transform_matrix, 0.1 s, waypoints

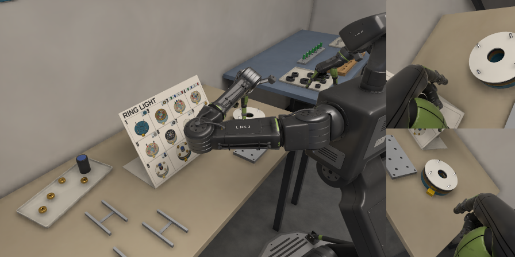R 328 -230 1040, 0 2 -100, 71 71 1, 72, tips 15 -12 123, 15 105 124, 7 44 75, -10 40 67, -21 39 59. L 428 153 993, 0 -1 -100, -96 27 -1, 72, tips 15 12 123, 16 -106 124, 6 -43 78, -10 -40 66, -21 -39 60. Base. Camera -373 864 1614, 71 -43 -55, -53 -85 -2
right matrix: -0.707 0.707 -0.003 0.328 0.707 0.707 0.016 -0.230 0.014 0.010 -1.000 1.040; gripper: 0.072; thumb: 0.015 -0.012 0.123; index: 0.015 0.105 0.124; middle: 0.007 0.044 0.075; ring: -0.010 0.040 0.067; little: -0.021 0.039 0.059
left matrix: -0.268 -0.964 0.005 0.428 -0.964 0.267 -0.007 0.153 0.005 -0.006 -1.000 0.993; gripper: 0.072; thumb: 0.015 0.012 0.123; index: 0.016 -0.106 0.124; middle: 0.006 -0.043 0.078; ring: -0.010 -0.040 0.066; little: -0.021 -0.039 0.060
base: 0.000 0.000 0.000

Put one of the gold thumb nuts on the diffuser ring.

right matrix: -0.701 0.713 0.001 0.329 0.713 0.701 0.011 -0.230 0.008 0.008 -1.000 1.040; thumb: 0.016 -0.012 0.123; index: 0.015 0.106 0.124
left matrix: -0.268 -0.964 0.005 0.428 -0.964 0.268 -0.007 0.153 0.005 -0.006 -1.000 0.993; gripper: 0.071; thumb: 0.016 0.012 0.123; middle: 0.006 -0.043 0.075
base: 0.000 -0.001 0.000
